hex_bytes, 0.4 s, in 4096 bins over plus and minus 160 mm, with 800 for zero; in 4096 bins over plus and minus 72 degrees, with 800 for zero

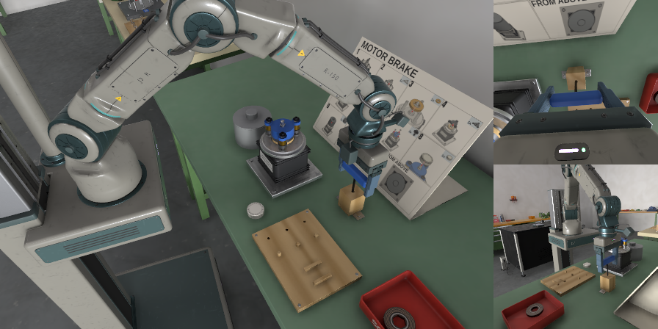R 206 631 580, -1 100 1, 44 1 -90, 84. Base. Camera 737, -6 70 72, 100 8 0

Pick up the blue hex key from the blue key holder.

7EA7A852D7FA80B771537800800800
